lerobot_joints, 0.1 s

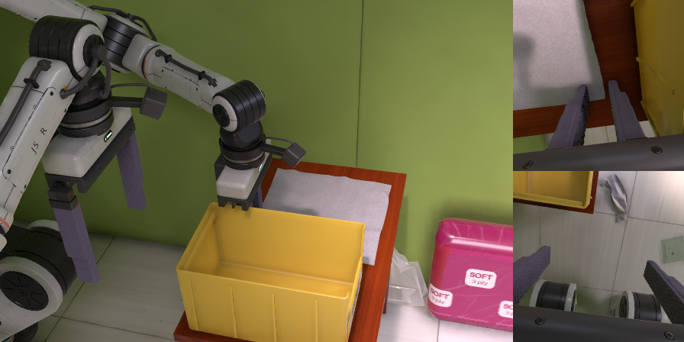R joints 61 3 -65 100 63 -115 84, 371 32 553, 0 0 -100, 0 -100 0, 128. L joints 35 34 -45 85 46 -92 31, 475 263 363, 0 3 -100, -3 -100 -3, 27. Torso joints 11. Camera 752 -518 1107, -26 76 -59, 96 28 -6
{"right_j1.pos": 61.0, "right_j2.pos": 3.3, "right_j3.pos": -65.0, "right_j4.pos": 100.2, "right_j5.pos": 62.6, "right_j6.pos": -115.1, "right_j7.pos": 84.2, "right_grip.pos": 100, "left_j1.pos": 35.2, "left_j2.pos": 34.3, "left_j3.pos": -45.3, "left_j4.pos": 85.3, "left_j5.pos": 45.5, "left_j6.pos": -92.3, "left_j7.pos": 30.9, "left_grip.pos": 21, "t1.pos": 11.2}

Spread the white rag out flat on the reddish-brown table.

{"right_j1.pos": 61.0, "right_j2.pos": 3.2, "right_j3.pos": -65.0, "right_j4.pos": 100.1, "right_j5.pos": 62.6, "right_j6.pos": -115.1, "right_j7.pos": 84.2, "right_grip.pos": 100, "left_j1.pos": 35.2, "left_j2.pos": 34.1, "left_j3.pos": -45.4, "left_j4.pos": 85.3, "left_j5.pos": 45.4, "left_j6.pos": -92.3, "left_j7.pos": 31.0, "left_grip.pos": 11, "t1.pos": 11.1}
